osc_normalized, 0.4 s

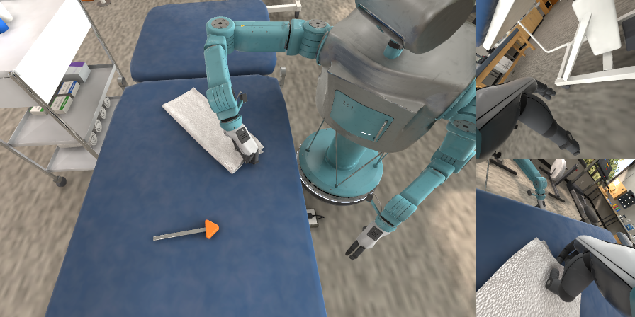R 567 -189 746, 7 -11 -99, 12 99 -11, 1, tips 17 36 103, 19 58 105, 6 45 63. L 429 260 445, -1 0 -100, -100 0 1, 96, tips 15 12 123, 21 -106 124, 4 -106 125. Camera 860 104 1402, -36 -39 -85, -68 73 -5

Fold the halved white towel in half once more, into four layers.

[0.002, -0.003, 0.032, 0.000, 0.000, 0.000, 1.00, 0.002, 0.024, -0.005, 0.002, -0.026, -0.002, 0.000, 0.000, 0.000, 0.000, 0.000, 0.000, 0.000, 0.000, 0.000, -1.00, 0.000, 0.000, 0.000, 0.000, 0.000, 0.000, 0.000, 0.000, 0.000]
